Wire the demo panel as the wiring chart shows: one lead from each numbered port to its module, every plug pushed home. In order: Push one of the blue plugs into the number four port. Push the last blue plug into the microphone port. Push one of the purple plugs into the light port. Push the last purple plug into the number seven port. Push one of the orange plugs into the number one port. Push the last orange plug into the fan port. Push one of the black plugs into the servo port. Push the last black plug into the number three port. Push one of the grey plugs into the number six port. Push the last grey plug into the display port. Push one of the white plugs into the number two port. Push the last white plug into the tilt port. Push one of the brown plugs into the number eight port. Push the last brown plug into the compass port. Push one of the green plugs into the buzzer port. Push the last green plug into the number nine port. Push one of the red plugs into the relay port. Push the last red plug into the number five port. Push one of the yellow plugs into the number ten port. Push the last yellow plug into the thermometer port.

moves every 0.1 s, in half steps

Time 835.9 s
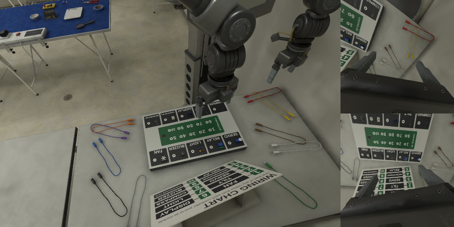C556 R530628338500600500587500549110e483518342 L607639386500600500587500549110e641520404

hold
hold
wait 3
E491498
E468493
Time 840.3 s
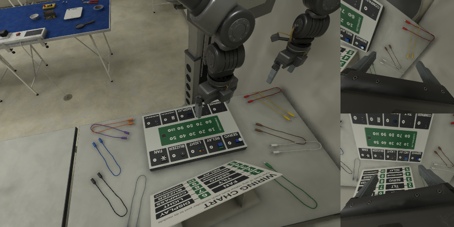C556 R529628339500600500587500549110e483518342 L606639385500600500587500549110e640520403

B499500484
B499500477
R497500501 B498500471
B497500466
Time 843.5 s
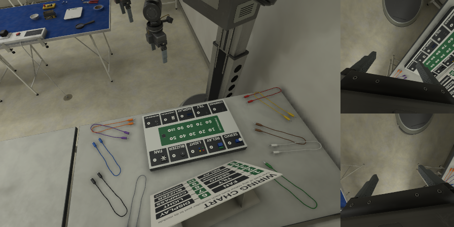C556 R430628508500600500549500413110e432518553 L477639432500600500549500413110e496520396

B497500457
B497500463
B498500468
R501500498 B498500475
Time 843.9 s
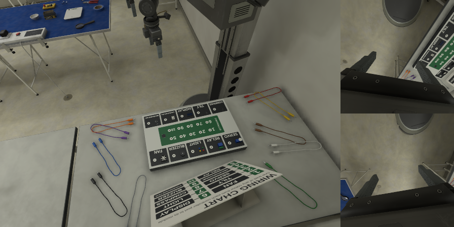C556 R435628523500600500539500408110e443518568 L473639441500600500539500408110e487520404

L502500496 B498500481
R500500496 B499500488
R500498496 B500500494
hold
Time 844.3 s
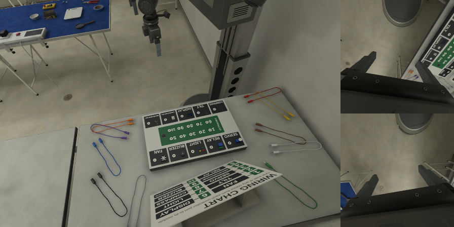C556 R436628526500600500536500407110e447518572 L472639444500600500536500407110e485520407

hold
hold
hold
B501500500
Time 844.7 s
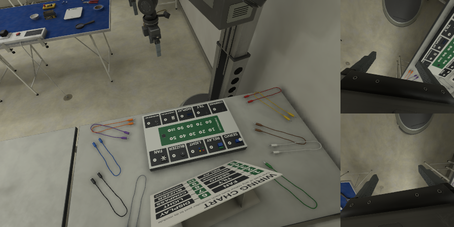C556 R436628526500600500536500407110e447518572 L472639444500600500536500407110e485520407

B506500497
B514500493
B524500488
B533500483
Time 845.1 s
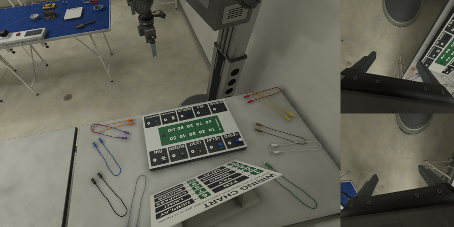C556 R431627527499600500533500406110e443518572 L465639444499600500534500406110e478520407

B541499479
B549499475
B556499473
B561498470
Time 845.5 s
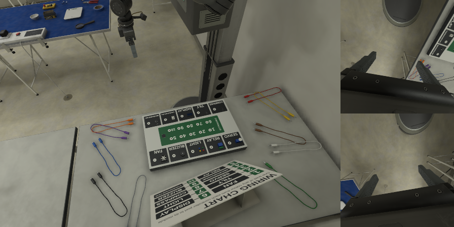C556 R413628530500600500526500403110e430518574 L440639444500600500526500403110e453520406

B563498467
B567498467
R502500502 B569498466
B569498466
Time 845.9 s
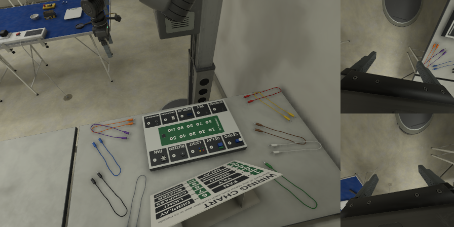C556 R391628536500600500516500401110e413518578 L409639448500600500516500401110e418520409

B566498467
B564498468
B558498471
B553499474
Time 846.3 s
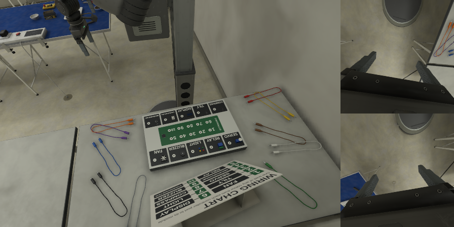C556 R371628543500600500506500400110e397518583 L380639454500600500506500400110e385520414

R504498500 B546499477
B539499480
B531499484
R504498498 B522499490
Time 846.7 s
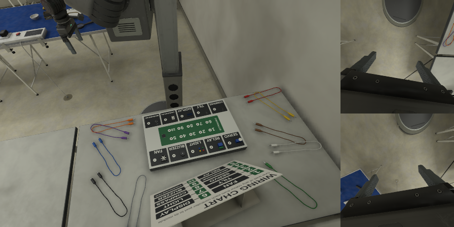C556 R359628549500600500501500400110e387518587 L363639459500600500501500400110e364520420

B511500495
B504500500
R508496498 B500500505
B499500511
